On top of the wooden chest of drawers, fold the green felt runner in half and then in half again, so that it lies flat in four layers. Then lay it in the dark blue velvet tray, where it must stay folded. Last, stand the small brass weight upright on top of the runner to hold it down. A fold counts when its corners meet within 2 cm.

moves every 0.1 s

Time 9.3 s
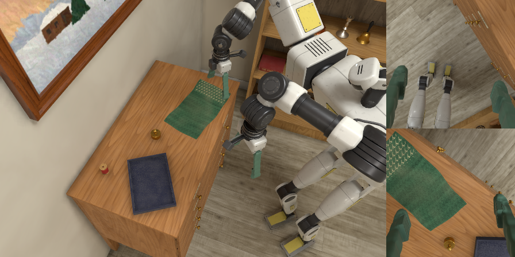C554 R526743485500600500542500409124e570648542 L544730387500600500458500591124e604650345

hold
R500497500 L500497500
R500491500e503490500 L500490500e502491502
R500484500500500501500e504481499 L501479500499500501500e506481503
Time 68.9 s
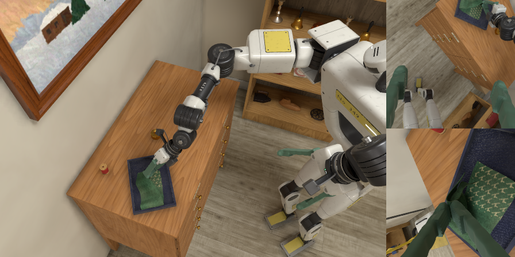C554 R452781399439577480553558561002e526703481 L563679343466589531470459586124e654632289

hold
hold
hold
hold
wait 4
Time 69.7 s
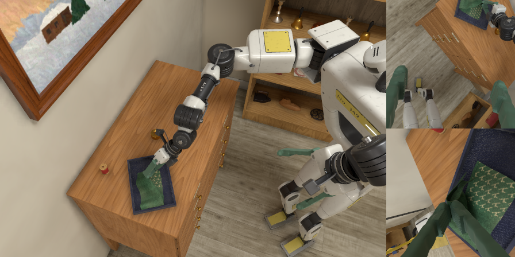C554 R452781399439577480553558561002e526703481 L563679343466589531470459586124e654632289

R491505504495505498500
R483511509490510495500
R485515512488512494500
R492516513488512494500
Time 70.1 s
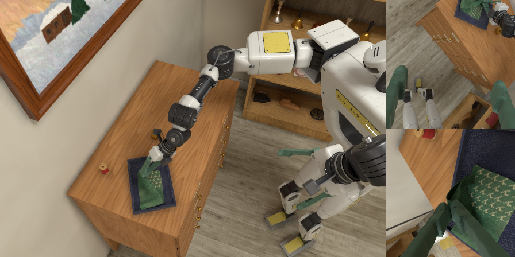C554 R447785402441578479564561547002e526707483 L563679343466589531470459586124e654632289

R503516514490511495500
R511513513492509496500e501508521
R515513512495505498500e501506521
R516515512
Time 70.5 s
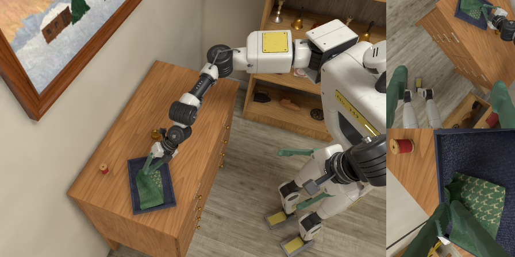C554 R451792408443579477573561531002e526711491 L563679343466589531470459586124e654632289

R515515511
R514517509
R511517508
R510517507
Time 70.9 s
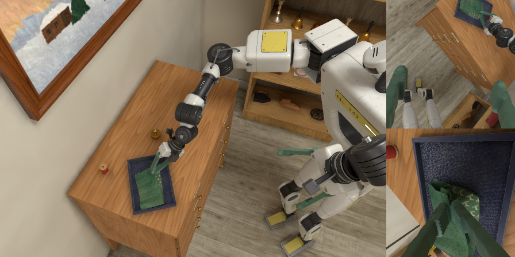C554 R457799412443579477573561531002e527715497 L563679343466589531470459586124e654632289

R509516506
R508515505
R505510503
hold
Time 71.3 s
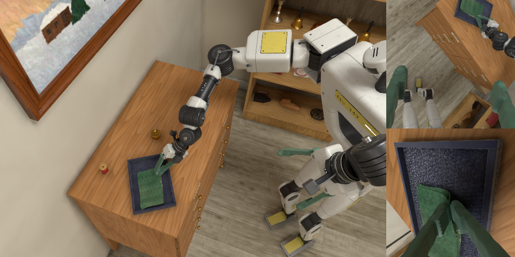C554 R460805414443579476573562530002e528718500 L563679343466589531470459586124e654632289

hold
hold
R500500500500500499519
R499497500
R499494500500500500526
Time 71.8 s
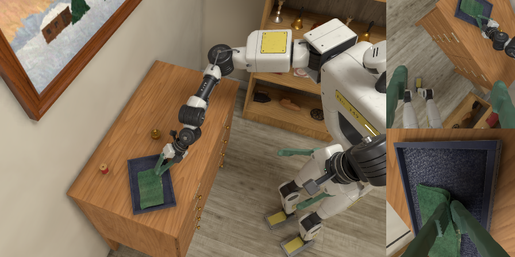C554 R460804414444579476573561530003e528718500 L563679343466589531470459586124e654632289

R503489501
R507485502500500500522
R509481505e499488509
R509479506500500500519e500487510
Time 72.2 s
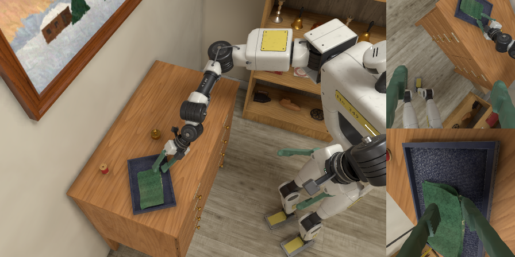C554 R462798415443579476573561530033e528714503 L563679343466589531470459586124e654632289

R506477508e500487511
R501477510500500500530
R499480511
R496480510
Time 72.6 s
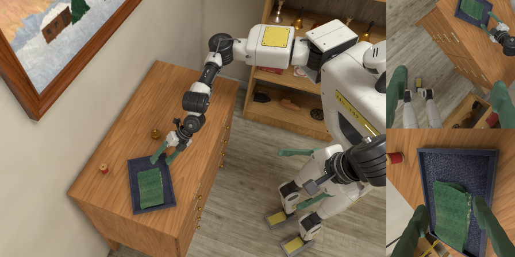C554 R463788419443579476572562530070e528709508 L563679343466589531470459586124e654632289

R498489507
hold
hold
hold
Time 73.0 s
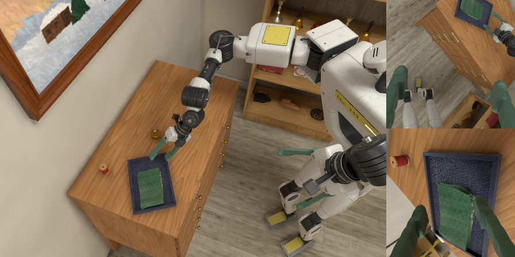C554 R463785421443579476573561531070e528708509 L563679343466589531470459586124e654632289

hold
R499499509507493501500
R498498518513485502504
R497498521515481502500
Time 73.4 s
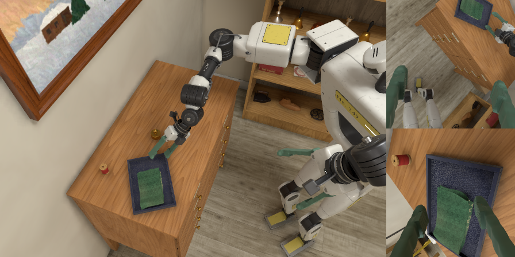C554 R462785425445580478568559544071e529706511 L563679343466589531470459586124e654632289

R497499522516481503505
R497498523516481503500
R498499522516481503500e502486507
R497498522516481503500e502486507
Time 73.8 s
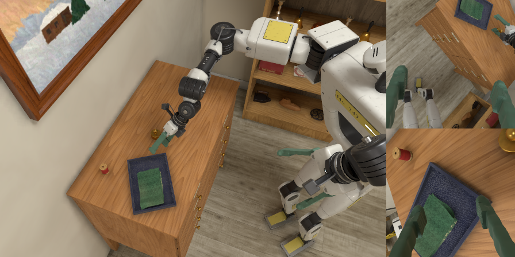C554 R461784435447582482547547575076e529701515 L563679343466589531470459586124e654632289

R497498522516481503504
R497499523517481502500
R496498522517481503500
R497500522516481503500
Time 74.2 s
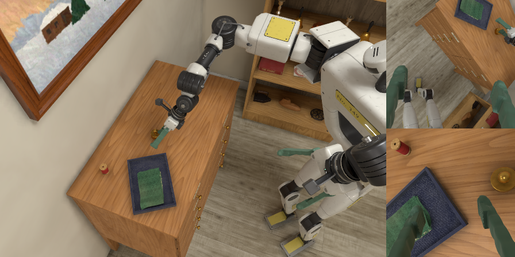C554 R459784445447584487520527594080e530697518 L563679343466589531470459586124e654632289

R497500521516481503504
R497501521516482503500
R497503522515483502500
R496507526510489501500
